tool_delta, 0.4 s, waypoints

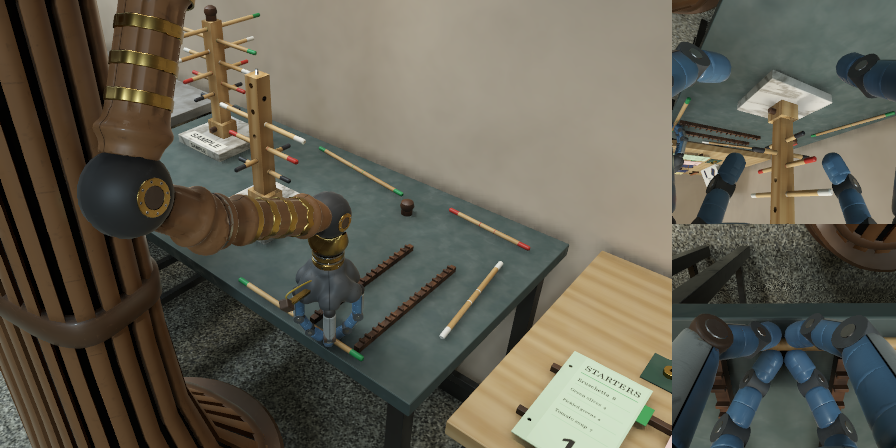R -10 879 902, 0 100 0, -5 0 100, 13, tips 0 -17 178, 16 -1 178, -1 16 177, -16 1 178. L -514 676 1395, 54 84 -6, -51 39 77, 120, tips 0 70 179, 70 0 179, 0 -70 179, -69 0 179. Camera 1657, 0 56 83, 100 -1 0

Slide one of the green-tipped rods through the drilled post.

R500501495500500500487t500503498i496503498m504497498r503495498 L500500500500500500499i499500500m500500500r500500500
